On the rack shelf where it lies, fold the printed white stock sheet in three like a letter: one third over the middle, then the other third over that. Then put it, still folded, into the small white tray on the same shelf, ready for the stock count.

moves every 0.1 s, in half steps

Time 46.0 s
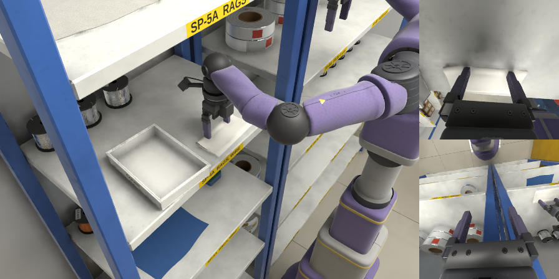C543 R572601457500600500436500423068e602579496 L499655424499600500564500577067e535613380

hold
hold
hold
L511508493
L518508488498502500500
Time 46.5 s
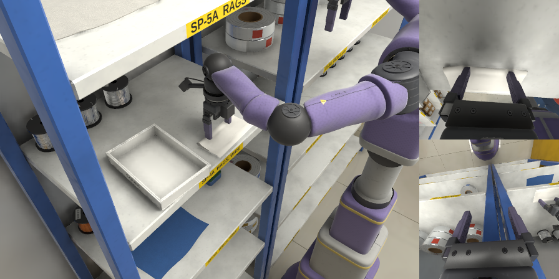C543 R572601457500600500436500423068e602579496 L500655423499600500564500577067e535613379

L527508481498504498500
L531506478500504498500
L529506479
L522504485500502500500
L513496492
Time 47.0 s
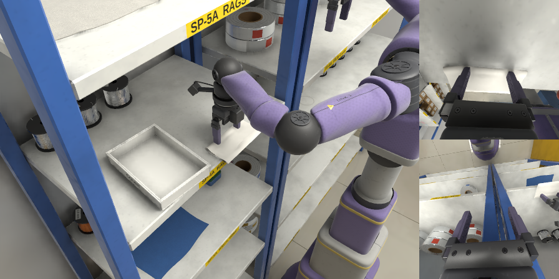C543 R572601456500600500436500423068e602579496 L505655418499600500566500575067e538612372

L508484497500498498500
L508460497500484500500
L513442496500468500500
L520456486502448498500
L525480479504432497500
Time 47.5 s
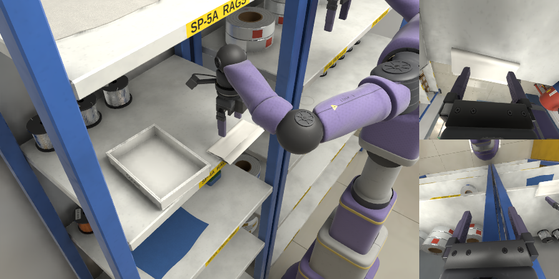C543 R572601457500600500436500423068e603579496 L508646417500600501546499589068e539610370

L525492479506426499500
L525494481506426499500
L526494485506424499500
L526494489510424501500
L526492487521424507500
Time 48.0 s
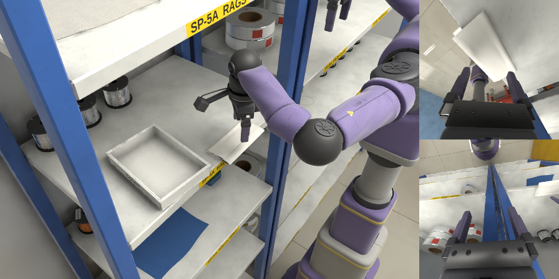C543 R572601457500600500436500423068e603579496 L514644412497600509476491597068e545608361

L526490483532424514500
L525490481535424523500e570482440
L522492485531432524500e564494454
L515494494520458515500e537498476
hold
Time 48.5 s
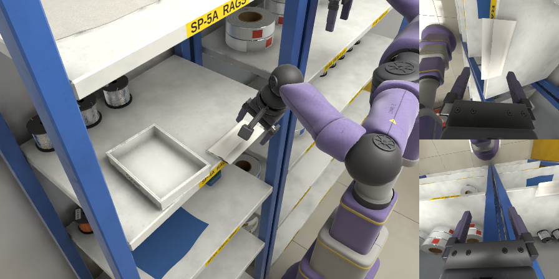C543 R573601456500600500436500423068e603579496 L519642407469591526430459559068e562604347

hold
hold
hold
L506498499500500502500
L502506502505498509500
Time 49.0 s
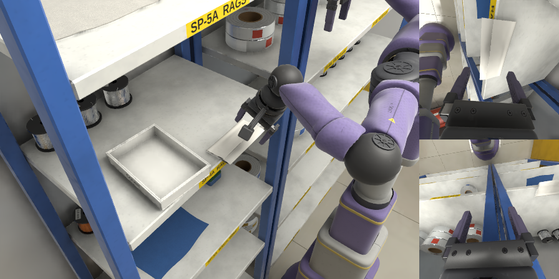C543 R572601457500600500436500423068e603579496 L518643408469591526430459558068e562604347

L493522507514498518500
L489532511521498525500
L488534513523498529500
L490530513519500527500
L491526511516500520500
